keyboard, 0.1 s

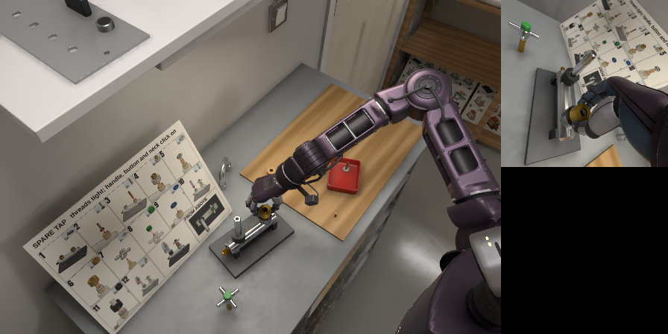R 26 858 521, 0 100 0, -100 0 -9, 23, tips 12 23 104, 20 58 105, 5 57 105, -8 34 54, -18 33 49. Base. Camera 965, -1 79 61, 100 1 0

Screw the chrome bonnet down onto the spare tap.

> d1 f1 e8 x16 thumb 0 2 -1 index 0 -3 -2 middle 1 -3 -1 little 0 0 -1
